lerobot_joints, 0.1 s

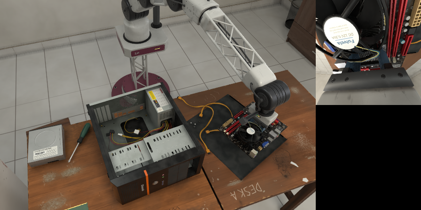R joints -10 51 8 45 0 76 -100, 1195 200 147, 0 0 -100, -94 -34 0, 45. Camera 1664 -393 1034, -61 21 -76, 32 95 0
{"j1.pos": -9.6, "j2.pos": 50.6, "j3.pos": 8.0, "j4.pos": 45.2, "j5.pos": 0.0, "j6.pos": 76.3, "j7.pos": -100.2, "grip.pos": 48}

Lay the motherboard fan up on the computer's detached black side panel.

{"j1.pos": -9.9, "j2.pos": 51.2, "j3.pos": 9.6, "j4.pos": 46.5, "j5.pos": -0.3, "j6.pos": 72.8, "j7.pos": -99.7, "grip.pos": 37}
